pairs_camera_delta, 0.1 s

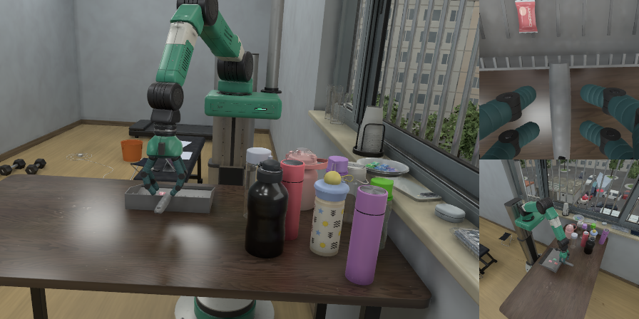R -206 80 1056, -5 98 19, 100 5 0, 37, tips 18 -27 146, 18 26 147, -18 26 147, -18 -27 147. Camera 1267, 5 -96 -28

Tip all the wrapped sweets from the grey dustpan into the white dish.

position x=+0 y=+21 z=+6 rotation rx=+0.1 ry=+0.0 rz=+0.0 grip=-11 thumb thumb_x=+0 thumb_y=+5 thumb_z=+0 index index_x=+0 index_y=-6 index_z=+0 middle middle_x=+0 middle_y=-6 middle_z=+0 ring ring_x=+0 ring_y=+6 ring_z=+0
